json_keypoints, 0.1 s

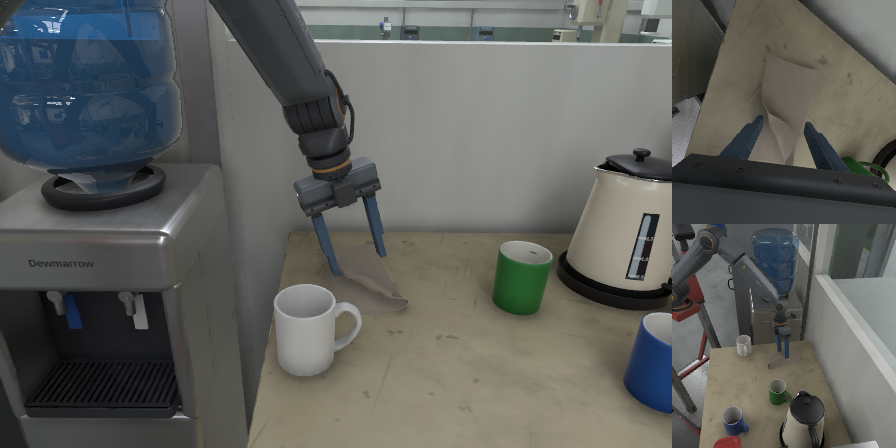R 700 153 42, 22 -15 -96, 86 -44 27, 76. Camera 167 -319 439, 65 64 -42, 71 -71 1
{"arm": {"points": [673.0, 171.1, 158.0, 658.6, 173.9, 29.7, 740.6, 131.8, 55.2]}}

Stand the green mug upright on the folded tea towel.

{"arm": {"points": [677.1, 163.5, 162.4, 637.7, 174.5, 35.5, 744.8, 131.9, 51.9]}}
